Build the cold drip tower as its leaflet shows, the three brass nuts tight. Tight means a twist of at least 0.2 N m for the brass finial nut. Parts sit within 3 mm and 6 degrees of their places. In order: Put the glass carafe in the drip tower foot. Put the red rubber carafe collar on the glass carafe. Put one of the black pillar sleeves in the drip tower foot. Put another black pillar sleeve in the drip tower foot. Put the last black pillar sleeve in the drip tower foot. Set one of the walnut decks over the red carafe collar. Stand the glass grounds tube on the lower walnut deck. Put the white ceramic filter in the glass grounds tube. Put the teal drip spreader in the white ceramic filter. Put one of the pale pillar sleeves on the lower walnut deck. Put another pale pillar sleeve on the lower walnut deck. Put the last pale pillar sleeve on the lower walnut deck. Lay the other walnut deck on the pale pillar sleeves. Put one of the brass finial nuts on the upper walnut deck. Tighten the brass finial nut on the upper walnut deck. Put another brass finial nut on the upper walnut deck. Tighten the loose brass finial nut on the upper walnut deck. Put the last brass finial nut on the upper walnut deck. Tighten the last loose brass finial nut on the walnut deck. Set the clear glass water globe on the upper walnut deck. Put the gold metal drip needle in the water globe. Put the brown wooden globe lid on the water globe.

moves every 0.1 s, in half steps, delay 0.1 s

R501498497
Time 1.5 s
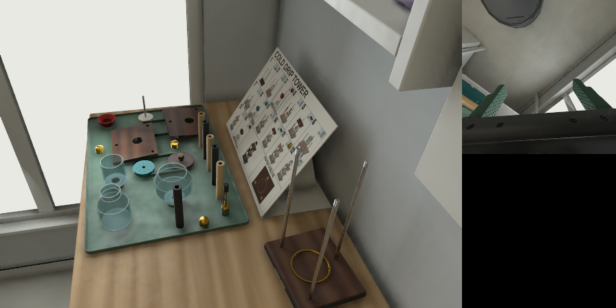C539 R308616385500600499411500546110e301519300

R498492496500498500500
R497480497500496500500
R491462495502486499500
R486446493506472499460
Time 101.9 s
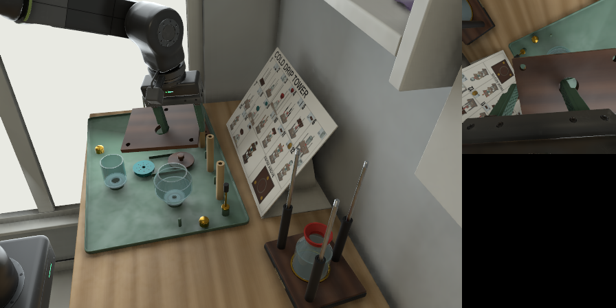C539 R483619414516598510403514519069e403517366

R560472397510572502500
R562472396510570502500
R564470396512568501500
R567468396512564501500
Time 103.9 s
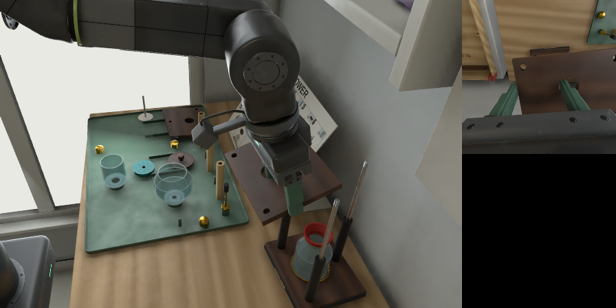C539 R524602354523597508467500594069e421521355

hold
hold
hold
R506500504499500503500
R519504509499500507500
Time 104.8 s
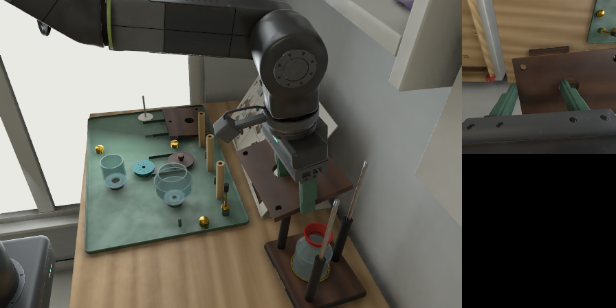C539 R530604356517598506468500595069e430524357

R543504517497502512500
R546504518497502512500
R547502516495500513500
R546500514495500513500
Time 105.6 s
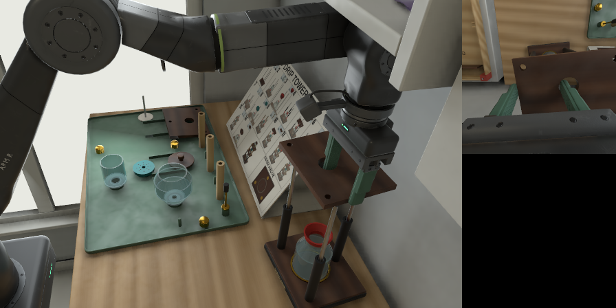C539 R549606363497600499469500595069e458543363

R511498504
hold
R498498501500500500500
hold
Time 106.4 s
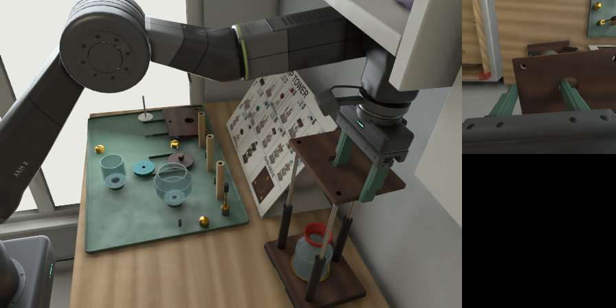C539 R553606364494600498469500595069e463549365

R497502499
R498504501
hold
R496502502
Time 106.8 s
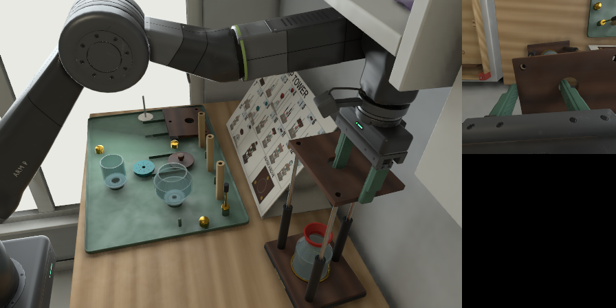C539 R553607364494600498469500595069e463549365

R496502500
R497502499
R497502499
R498502501
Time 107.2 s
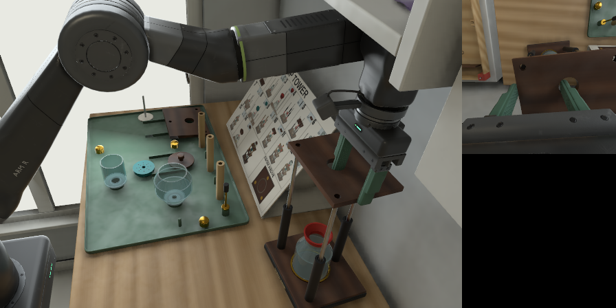C539 R553608364494600498469500595069e463548365

hold
hold
hold
R497510499
R497524499
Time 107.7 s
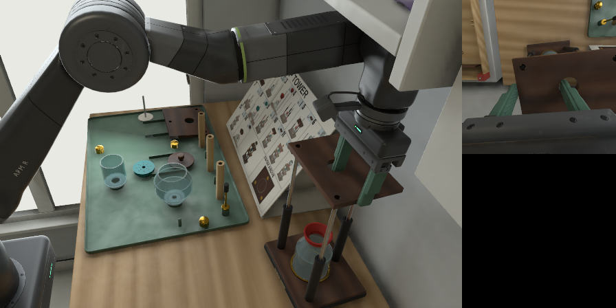C539 R553608364494600498469500595069e463548365

R497544499
R497562499
R498574501
R498578501
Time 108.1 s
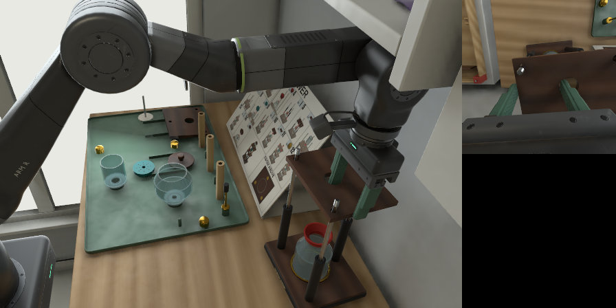C539 R553618364494600498469500595069e464549365

R498576501
R497572499
R497566499
R498556501
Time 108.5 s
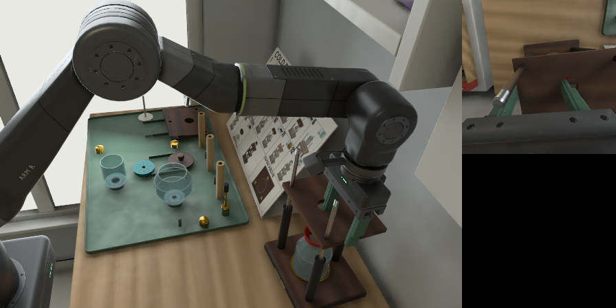C539 R553635364493600498469500595069e467552365

R499538503
R496522502
R496508502
R498500501
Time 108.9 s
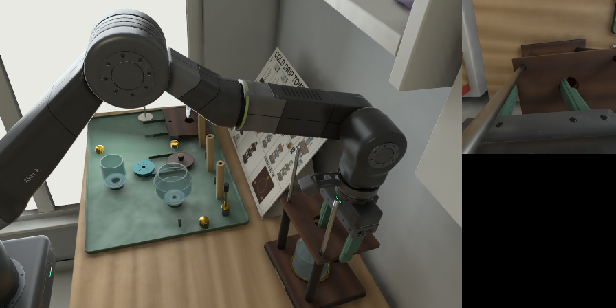C539 R553645364494600498469500595069e469555366

hold
hold
R497498499500500500514
R497498499500500500513
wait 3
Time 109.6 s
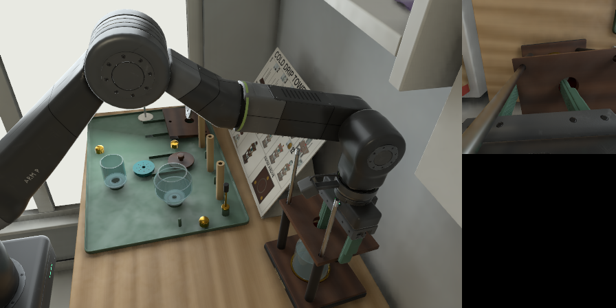C539 R553645364494600498469500595072e469555366

R498498501
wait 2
R497486499
R497468499
R497440499
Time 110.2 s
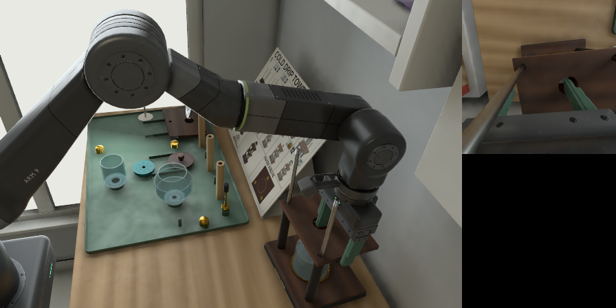C539 R553644365493600498469500595082e469555366

R496420500
R489414494
R477418489500498500500
R463428477500494500500
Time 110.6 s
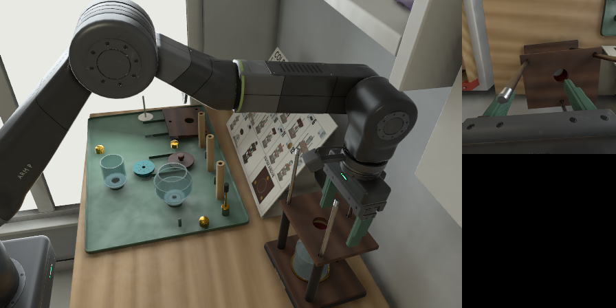C539 R552629364494600498469500595082e465550365

R446436470501488502500
R429452475503482503500
R414468491503476503500
R403480509506466504500
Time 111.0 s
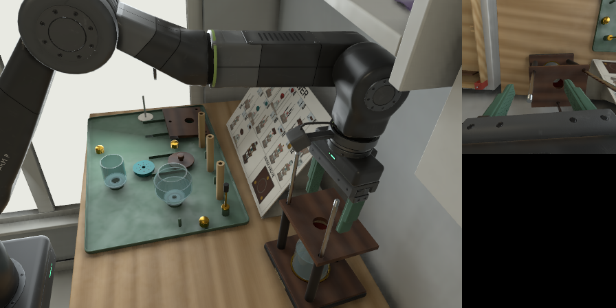C539 R542616359493600499461498592082e454539361

R395490526509456505500
R392502539511448504500
R391510546513442505500
R392514552513440505500
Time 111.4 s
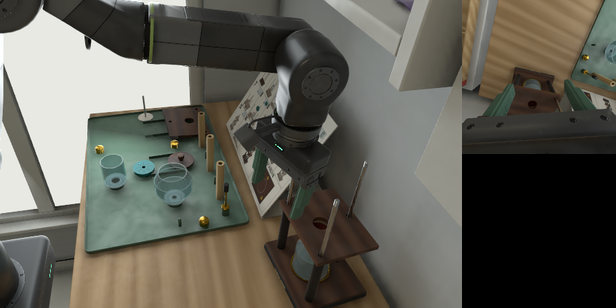C539 R517614365490599503430491571082e432526361

R394518558515438504495
R397520563517438503500
R400520566520438504500
R404520569521440503500
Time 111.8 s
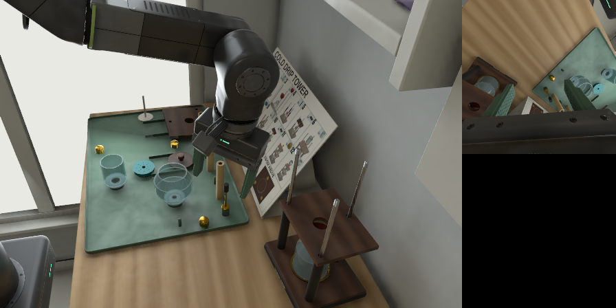C539 R497618376486599508408484536077e421521362

R407524571523442503500
R412528576523442503500
R415530579524444500500
R418534584525446502500
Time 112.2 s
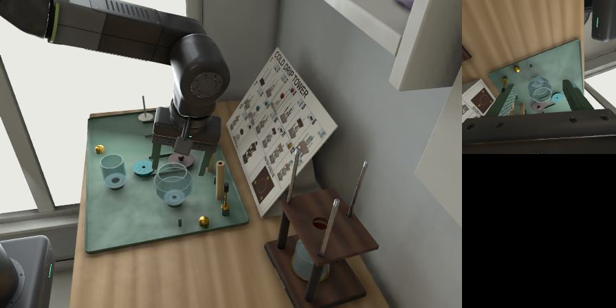C539 R477623392479596516403480489077e412519363

R420534585525450502500
R423538586527454501500
R423540586527456501500
R423544586526460499500
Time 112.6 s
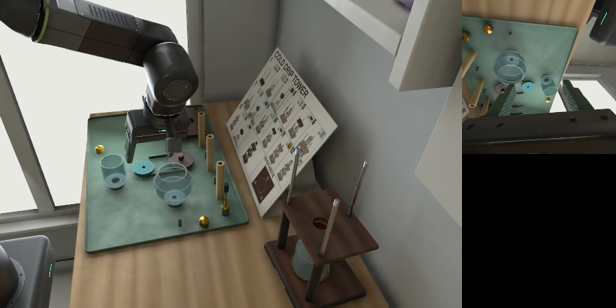C539 R457632413470592525417487446077e410519369

R424550584524464500500
R428556573520472500500
R436560562515480500500
R447556548511488499500
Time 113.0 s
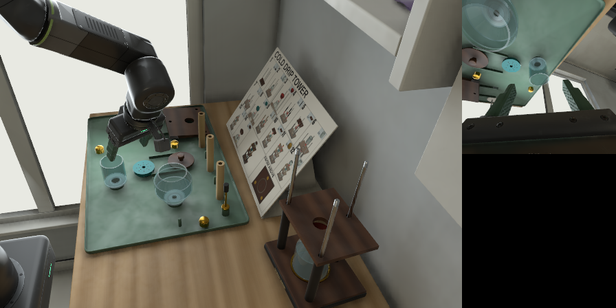C539 R443642428464588530431496427077e411521376

R459548536
R473534523503500501500
R484522514
R494510505
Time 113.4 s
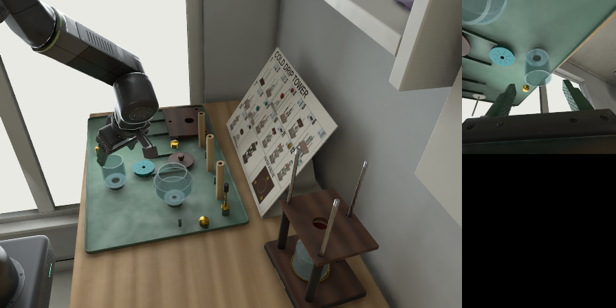C539 R433653437462587532436500423077e414525386

hold
hold
hold
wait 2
R501498497
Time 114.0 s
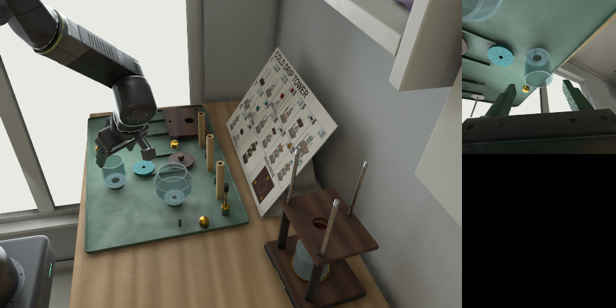C539 R433654437462587532436500424077e414525386

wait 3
R495512503
R487526506
R482542513
R477548517502498499500
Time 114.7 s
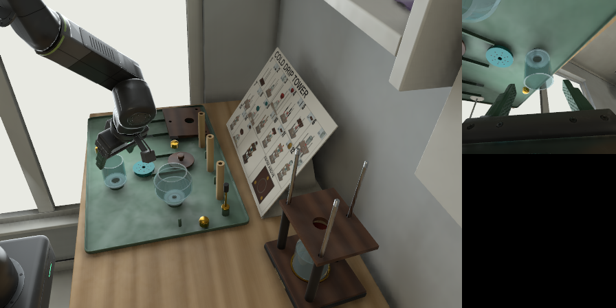C539 R431658438462587532435500424077e416527391

R481544516
R486530509
R493514503
hold
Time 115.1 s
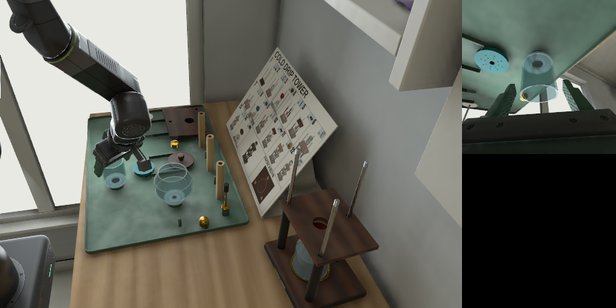C539 R428666441462587532436500423077e418531396

hold
R499498498500500500460
R499498498500500500460
R499498498500500500460
hold
R499500498500500500460
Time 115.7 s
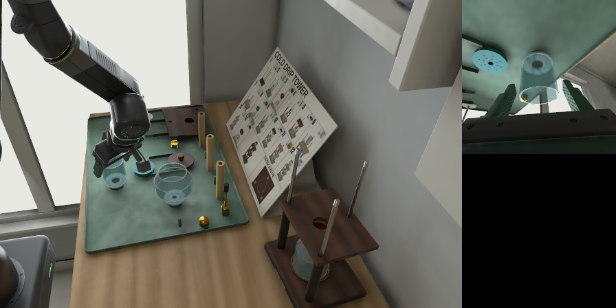C539 R428666442462587532436500423069e418531397

R499500498500500500490
R499500498500500500490
R499500498500500500490
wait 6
R499486498
